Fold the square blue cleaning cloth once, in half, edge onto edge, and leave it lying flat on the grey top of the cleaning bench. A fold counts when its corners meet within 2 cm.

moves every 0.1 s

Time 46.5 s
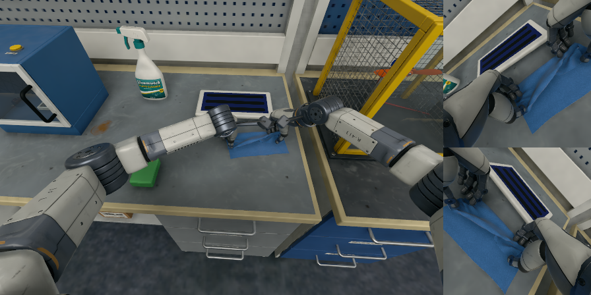C551 R546624369493600501460497592033t515525625i521573625m504572625r488572622l472574609e590567286 L510626362505600499494500400021t515470624i521435625m504434625r488437622l472435609e445577303

R502502500t500496500i500499500 L501501499500498500500t500509501i500494501m500494501r500491500
Rt500496500 Lt500508500i500497500m500495501
Lm500495500
Rt500496500m499500500 Lt499505500m499496501
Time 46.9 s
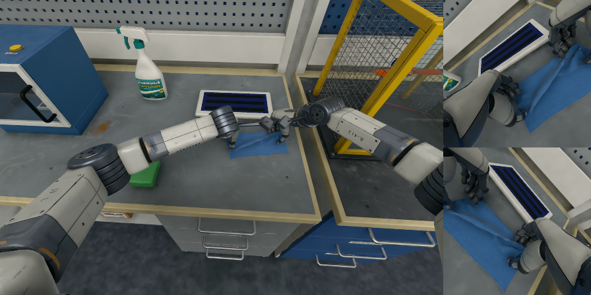C551 R542626364493600500460497591035t515523624i521572625m505574625r488572622l472574609e585568282 L505628357505600499496500400033t515477624i521429626m504429625r487428622l472426609e441579298

Rt500501500r500496500l501496500
Rt500507499i500497500m500499500e502495501 L499501501
Rt501512498i500494499m500497499 Lt500498500i500501500m500499500r500505500l500505500
Rt501513497i500494499m500496499 Lt500493499i500504499m500501500
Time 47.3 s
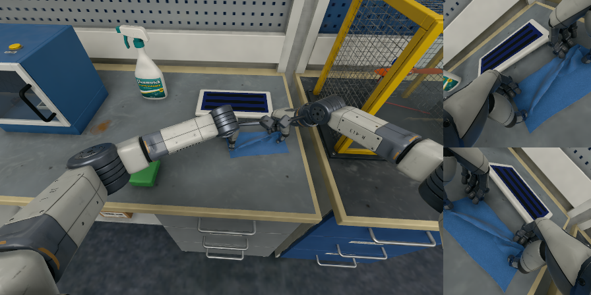C551 R542625364493600501460497591028t516528623i521570625m504573625r488568622l473570609e586566282 L505627357505600499496500400036t515479624i521429625m504428625r488429622l472427609e441578298

Rt500507498r500499500l500499500 Lt501488498i500506499m500502500
Rt499500500m500498500r500498500l500498500 Lr500502500
Rt499496502i500500501 Lt500496500m500502500r500502500l500502500
Rt500495502i500501501m500499501r500498500l500498500 Lt499501501r500503500l500503500
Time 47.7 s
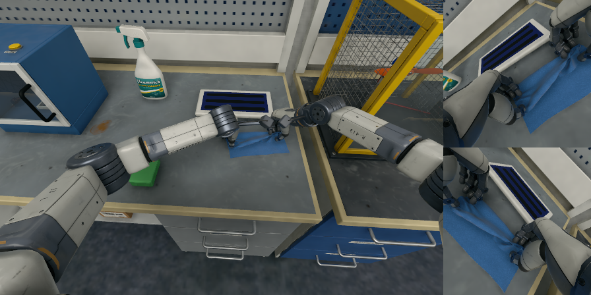C551 R547623369493600501460497592021t515533622i521567625m504571624r488566622l473568609e591564287 L510625362505600499495500400021t516469623i521435624m504430625r488434622l472432609e446576303

Lt499503501r500503500
Rt500498501r500498500l500498500 Li500499501l500502500
Rm500498500 Lt500503501r500502500
Rt500499501
Rr500499500l500499500 Lm500501500l501501500
Rr500499500l500499500 Lr500501500
Ri500499500m500498500 Lm500502501l500501500
